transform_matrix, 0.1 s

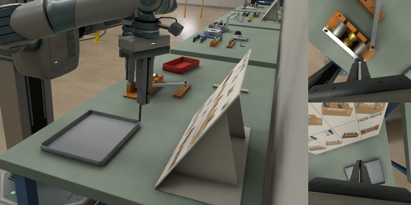R 693 -420 156, 0 0 -100, -39 -92 0, 4. L 476 -54 70, 0 -1 -100, 79 -62 0, 9. Base. Camera 986 -1111 467, -33 86 -39, 93 38 5
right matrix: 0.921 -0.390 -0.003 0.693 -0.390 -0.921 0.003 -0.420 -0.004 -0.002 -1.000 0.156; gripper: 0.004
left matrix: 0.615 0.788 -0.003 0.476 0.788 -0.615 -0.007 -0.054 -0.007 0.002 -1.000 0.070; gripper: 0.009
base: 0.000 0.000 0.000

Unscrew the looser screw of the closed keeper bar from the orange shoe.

right matrix: 0.921 -0.390 -0.003 0.694 -0.390 -0.921 0.003 -0.420 -0.004 -0.002 -1.000 0.156; gripper: 0.000
left matrix: 0.057 0.998 0.001 0.477 0.998 -0.057 -0.006 -0.054 -0.006 0.001 -1.000 0.070; gripper: 0.000
